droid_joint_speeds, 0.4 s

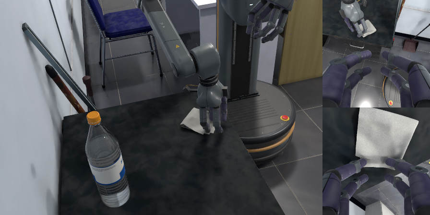R joints -46 121 24 86 -58 64 38, 623 -391 24, 3 12 -99, -86 51 4, 42, tips 22 -31 176, 22 30 176, -22 30 176, -22 -31 176. L joints 98 32 -80 110 -80 66 -88, 446 -173 239, 12 -57 -81, -98 -20 0, 23, tips 22 21 176, 22 -21 176, -22 -21 176, -22 21 176. Torso joints 429. Camera 1479 -692 817, -78 11 -62, 21 97 -10

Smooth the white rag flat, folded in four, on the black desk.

[0.02, -0.02, -0.01, 0.04, -0.03, -0.03, 0.02, 0.66, 0.000, -0.011, -0.001, 0.000, 0.011, 0.000, 0.000, 0.008, 0.000, 0.000, -0.006, 0.000, 0.00, 0.00, 0.00, 0.00, 0.00, 0.00, 0.00, 0.85, 0.000, 0.000, 0.000, 0.000, 0.000, 0.000, 0.000, 0.000, 0.000, 0.000, 0.000, 0.000, 0.000]
